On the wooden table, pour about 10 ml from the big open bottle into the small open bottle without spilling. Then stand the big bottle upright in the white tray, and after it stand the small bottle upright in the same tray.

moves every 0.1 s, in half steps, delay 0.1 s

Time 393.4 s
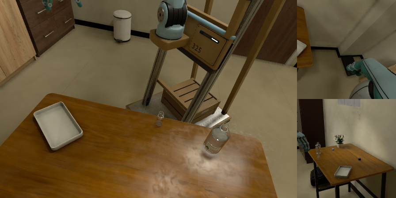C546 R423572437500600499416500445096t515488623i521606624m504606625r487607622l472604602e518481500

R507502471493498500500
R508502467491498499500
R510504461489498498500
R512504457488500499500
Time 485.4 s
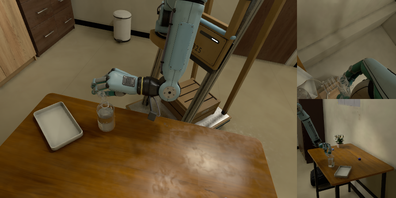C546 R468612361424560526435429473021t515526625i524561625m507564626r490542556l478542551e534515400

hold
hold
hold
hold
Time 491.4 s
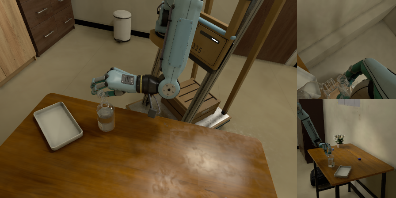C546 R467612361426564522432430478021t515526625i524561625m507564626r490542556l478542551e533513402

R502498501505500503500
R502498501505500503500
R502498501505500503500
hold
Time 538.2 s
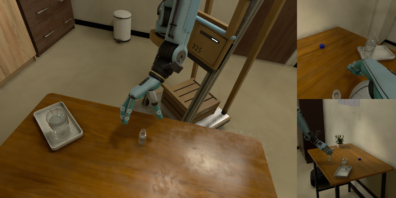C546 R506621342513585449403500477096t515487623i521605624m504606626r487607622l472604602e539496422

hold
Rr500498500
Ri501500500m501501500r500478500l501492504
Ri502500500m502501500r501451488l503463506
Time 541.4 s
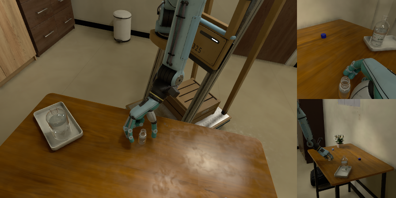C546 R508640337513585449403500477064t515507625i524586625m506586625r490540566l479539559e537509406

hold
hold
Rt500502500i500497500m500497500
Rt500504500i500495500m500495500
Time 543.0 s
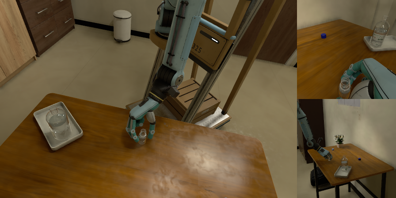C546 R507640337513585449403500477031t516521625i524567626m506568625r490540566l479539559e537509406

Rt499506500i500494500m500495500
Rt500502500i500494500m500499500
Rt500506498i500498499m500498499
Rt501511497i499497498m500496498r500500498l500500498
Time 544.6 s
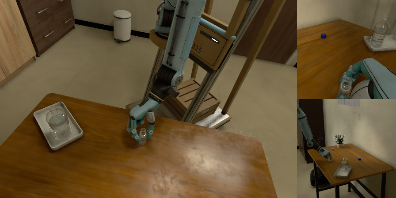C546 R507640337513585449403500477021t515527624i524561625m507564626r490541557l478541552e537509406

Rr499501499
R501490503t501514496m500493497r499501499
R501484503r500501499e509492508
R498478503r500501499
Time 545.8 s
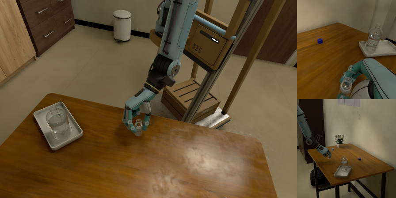C546 R502632341513585449403500477020t515527624i524561625m506564625r490543556l478542551e535503413

R445474542
R435474546
R425478546
R415480547502500501500
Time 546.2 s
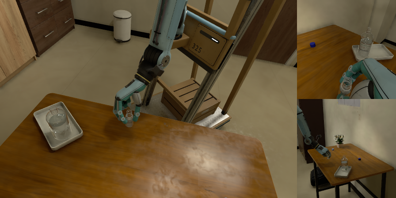C546 R493628348513585449403500477020t515527624i524561625m506564625r490543556l478542551e528499418

R411482546
R408484544
R403488543502500501500
R403488540
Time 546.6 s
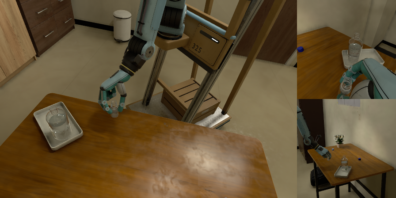C546 R478625355512585449403500476020t515527624i524561625m506564625r490543556l478542551e518496424

R402490538502500501500
R401490532
R401492525502502501500
R404494520
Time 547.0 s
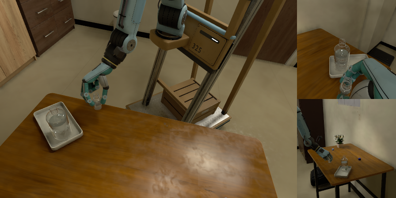C546 R462624361512586450403500476020t515527624i524561625m506564625r490543556l478542551e508496429

R409494513503500502500
R415496508
R422496501
R429500498502500501500
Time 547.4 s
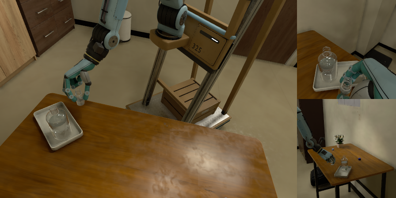C546 R446623363511587451403500477020t515527624i524561625m506564625r490543556l478542551e499498432

R438504495
R446508495502500501500
R452508492
R459508489502500501500
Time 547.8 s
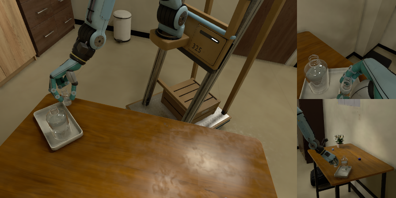C546 R435624363511587452403500477020t515527624i524561625m506564625r490543556l478542551e492501433

R463510490
R471512490
R476514489
R482516488
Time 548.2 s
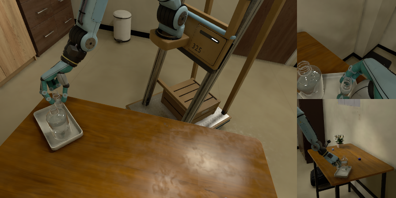C546 R428626361511588453403500476020t515527624i524561625m506564625r490543556l478542551e487504432

R485516490
R491518492
R493516493e497516479
R496518495e499516480
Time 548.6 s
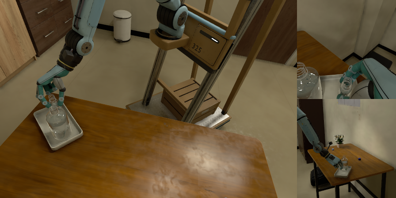C546 R425629359511588453403500476020t515527624i524561625m506564625r490543556l478542551e484507430

R498518496e498516482
R499516497e495514487
R501514498e495512489
R503514499e494510491
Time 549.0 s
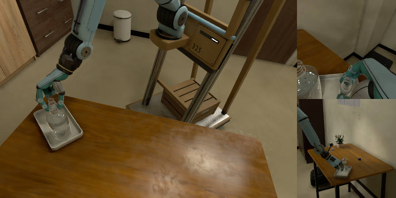C546 R425633358511588453403499476020t515527624i524561625m506564625r490543556l478542551e484510427

R503514499e494510491
R502512501e496508492
R502510501e496508495
R502506501e498506496
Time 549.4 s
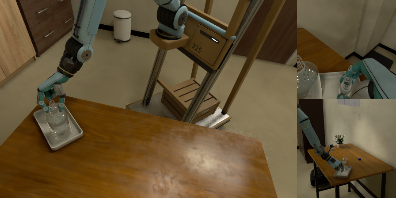C546 R425635358511588453403499476020t515527624i524561625m506564625r490543556l478542551e483511425

R502504501e498504496
Re499502497
R502500501
hold
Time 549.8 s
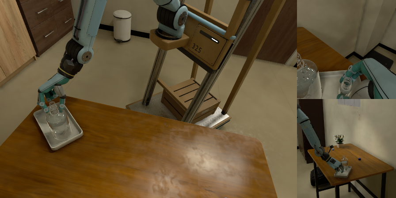C546 R425637358511588453403499477020t515527624i524561625m506564625r490543556l478542551e482512424

hold
hold
R502498501502500501500
R501500498503500502500
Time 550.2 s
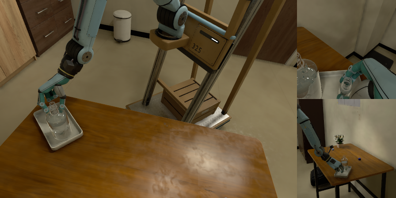C546 R425637358511588453403499477020t515527624i524561625m506564625r490543556l478542551e482512424

R501500498505500503500
R501502498505500503500t502514497i498494498m500491496
hold
R502502501
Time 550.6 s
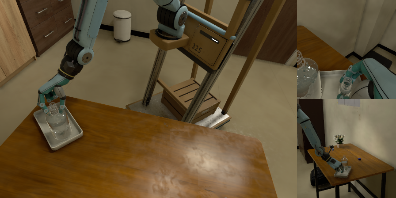C546 R425637357510589455403499476020t516527624i524561625m506564625r490543556l478542551e484513422

R503502502
R503502502
hold
R500500500
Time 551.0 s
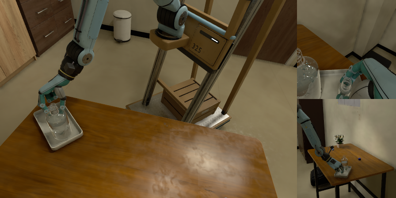C546 R425638358509589456403498477021t516526624i524561625m507563625r490543556l478542551e484513422

R500500500
R500500500
R502500501
hold
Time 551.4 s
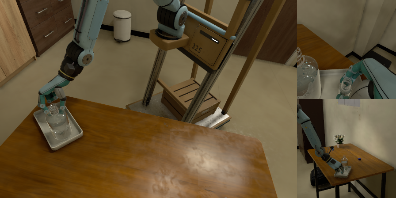C546 R425639358509589456403498476021t516526624i523561625m507563625r490543556l478542551e484513421

R503500502
hold
R502498501t499515496m499492497
hold
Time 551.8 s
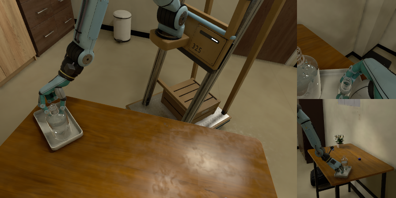C546 R425639358509589455403498477021t517526624i524561625m507563625r490543556l478542551e484514421

hold
R502498501
hold
hold
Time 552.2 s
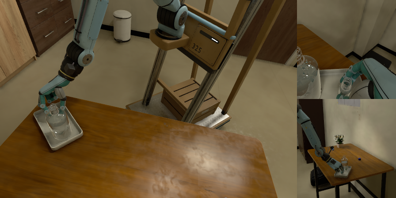C546 R425639358509589456403498476021t516526624i523561625m506563625r490543556l478542551e484513421

Rt500514497i499495499m500493497
Rt500507499i500497500m500496499
Rt500499500i500499500m500499500
Ri500500499m500501500
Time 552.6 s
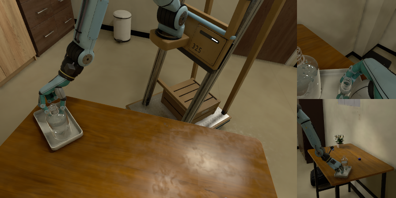C546 R425639358509589456403498477021t516526625i524561625m506563625r490543556l478542551e484513421

R502498501i500501500
Rt500500499i500502500m500501500
Rt500499500i500502500m500502500
Rt500495500i500506500m500506500r500500501l500500501
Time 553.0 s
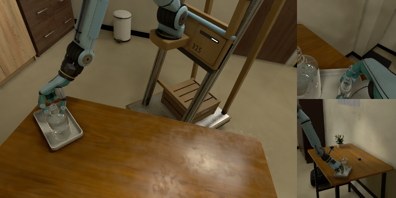C546 R425639358509589456403498476024t516524624i524563625m506565625r490543556l478542551e484513421

Rt499492500i500511500m500510500r500499504l500498504
Rt499491500i500513500m500511500r500497505l500499503
Rt499492500i500511500m500510500r500498506l501498505
Rt500496500r500500504l500500503
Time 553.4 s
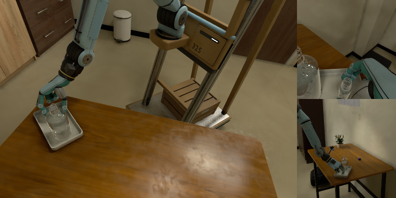C546 R425639358509589456403498476042t515517624i524574625m506574625r490541559l478540554e484513421

Ri500503500r500500504l500500503
Rr500500502l500500502
Rr500500502
Rl501500501
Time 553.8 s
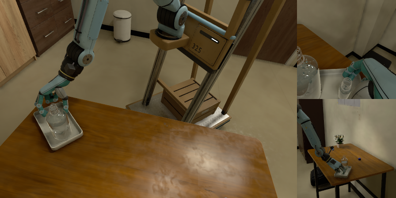C546 R425639358509589456403498476052t515513624i524580625m506580625r490540564l478540558e484513421

Rr500500501l501500501
hold
Rl500499501
hold
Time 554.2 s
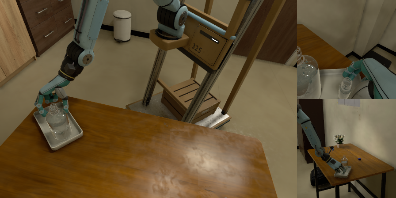C546 R425639358509589456403498476052t515513624i524580625m506580625r490540566l479540559e484513421

hold
R501494503t500498500i500503500m500502500
R502492504t500495500i500506500m500506500
R502486504t500491500i500509500m500509500
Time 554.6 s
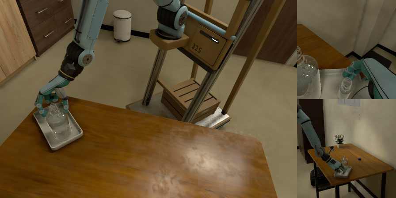C546 R425639358509589456403498476053t515513624i524581625m506581625r490540566l478539560e484513421

R502480504t500490500i500510500m500510500
R502474504t500489500i500510500m500510500
R501468506t500489500i500510500m500510500
R500460507t500489499i499507500m500511500
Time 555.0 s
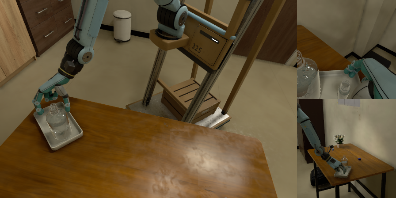C546 R425636358509589455403498477077t515501624i524593625m506593625r490540566l478539560e485512423

R499454509t500491499i500509499m500510500
R498448513t500494499i500506499
R500444517i500504499
R501436520
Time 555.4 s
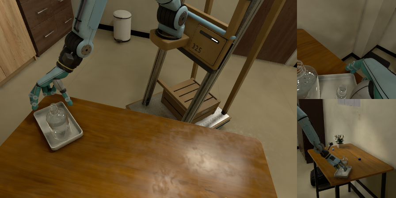C546 R424630359509589455403498476096t515489623i524605625m506605625r490540566l478539560e487507427

R503428521
R503426524
R505426528
R510428528
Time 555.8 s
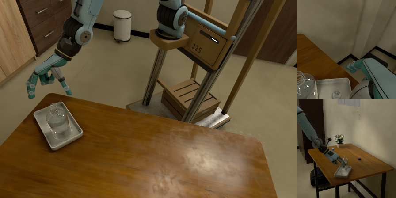C546 R424619363509589455403498477096t515488623i524606624m506606625r490540566l478539560e491500434

R515428532
R517430536
R519434540
R521438543
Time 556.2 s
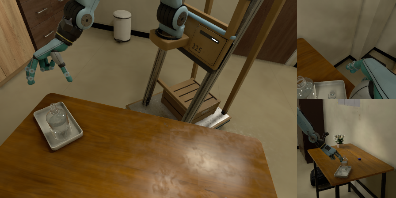C546 R426607368509589455403498477096t515488623i524606624m506606625r490540566l478539560e496493444

R525440546
R528446548
R526452547
R527458545
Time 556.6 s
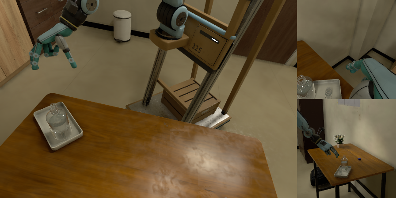C546 R430597375509589455403498477096t515488623i524606624m506606625r490540566l478539560e502487454

R527464542
R525470538
R522476532
R516482523
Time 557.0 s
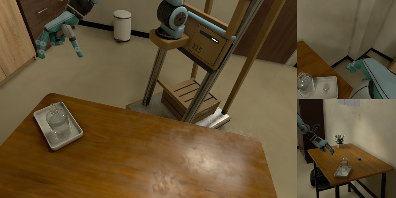C546 R434591382509589455403498477096t515488623i524606624m506606625r490540566l478539560e508483463

R510488517
R508492510
hold
hold
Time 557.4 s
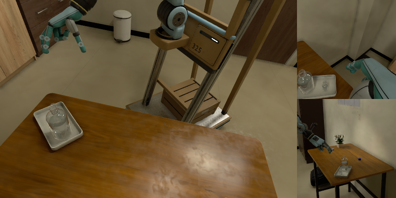C546 R436589386509589456403498477096t515488623i524606624m506606625r490540566l478539560e510482466

hold
hold
hold
hold
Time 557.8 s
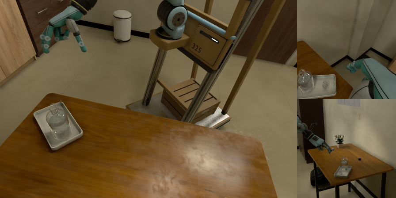C546 R436589386509589456403498476096t515488623i524606624m506606625r490540566l478539560e510482467

hold
hold
hold
hold
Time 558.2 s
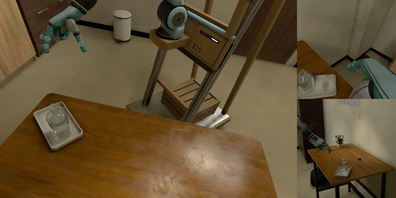C546 R436589386509589456403498476096t515488623i524606624m506606625r490540566l478539560e510482467

hold
hold
hold
hold
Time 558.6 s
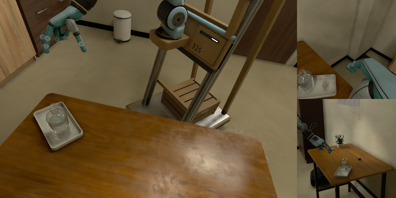C546 R436589386509589456403498476096t515488623i524606624m506606625r490540566l478539560e510482467

hold
hold
hold
hold
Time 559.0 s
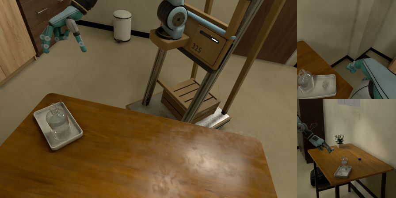C546 R436589386509589456403498476096t515488623i524606624m506606625r490540566l478539560e510482467

hold
hold
hold
hold
